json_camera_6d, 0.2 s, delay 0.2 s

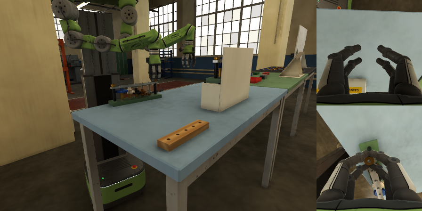R -22 -171 1116, 2 96 27, 37 24 -90, 0, tips 19 -7 147, 18 7 147, -18 7 147, -18 -7 147. L 234 -305 1332, 3 96 26, 70 -21 68, 38, tips 18 27 147, 18 -27 146, -18 -27 147, -18 27 147. Base. Camera 1118, -3 -96 -27
{"right": {"position": [-0.022, -0.171, 1.116], "rotation": [0.927, -0.121, 0.355, 0.374, 0.242, -0.895], "gripper": 0.000, "thumb": [0.019, -0.007, 0.147], "index": [0.018, 0.007, 0.147], "middle": [-0.018, 0.007, 0.147], "ring": [-0.018, -0.007, 0.147]}, "left": {"position": [0.234, -0.305, 1.332], "rotation": [-0.713, -0.164, 0.682, 0.700, -0.209, 0.682], "gripper": 0.038, "thumb": [0.018, 0.027, 0.147], "index": [0.018, -0.027, 0.146], "middle": [-0.018, -0.027, 0.147], "ring": [-0.018, 0.027, 0.147]}, "base": [0.000, 0.000, 0.000]}

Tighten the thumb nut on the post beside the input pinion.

{"right": {"position": [-0.021, -0.171, 1.116], "rotation": [0.982, -0.076, 0.174, 0.188, 0.258, -0.948], "gripper": 0.000, "thumb": [0.019, 0.003, 0.141], "index": [0.018, -0.008, 0.138], "middle": [-0.018, -0.008, 0.139], "ring": [-0.018, 0.011, 0.138]}, "left": {"position": [0.235, -0.304, 1.332], "rotation": [-0.713, -0.164, 0.682, 0.700, -0.209, 0.683], "gripper": 0.038, "thumb": [0.018, 0.027, 0.147], "index": [0.018, -0.027, 0.146], "middle": [-0.018, -0.027, 0.147], "ring": [-0.018, 0.027, 0.146]}, "base": [0.000, 0.000, 0.000]}
